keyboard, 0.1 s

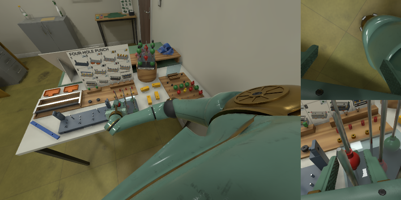R -210 543 398, -19 41 89, 98 0 21, 44. L -293 668 -246, 0 100 0, 79 0 62, 110. Base. Head -38 51. Camera 1418, 0 78 63, 100 0 0

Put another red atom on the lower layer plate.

R> r15
